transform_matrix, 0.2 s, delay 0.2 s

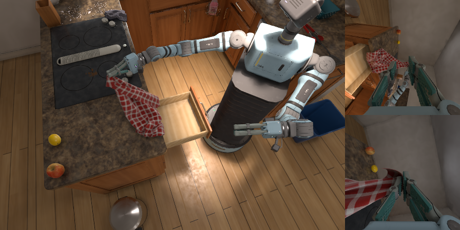R 543 -680 1245, 86 -51 -2, -11 -22 97, 2. L 554 -44 1252, 40 -89 -24, 23 -16 96, 30. Camera 923 -159 1970, -39 -20 -90, -45 89 0
right matrix: 0.494 -0.110 0.863 0.543 0.834 -0.222 -0.506 -0.680 0.247 0.969 -0.018 1.245; gripper: 0.002
left matrix: 0.890 0.228 0.395 0.554 0.435 -0.161 -0.886 -0.044 -0.138 0.960 -0.242 1.252; gripper: 0.030

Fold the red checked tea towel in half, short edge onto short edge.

right matrix: 0.485 -0.131 0.865 0.547 0.837 -0.217 -0.502 -0.677 0.253 0.967 0.004 1.261; gripper: 0.000
left matrix: 0.890 0.227 0.394 0.553 0.434 -0.161 -0.886 -0.044 -0.138 0.960 -0.242 1.252
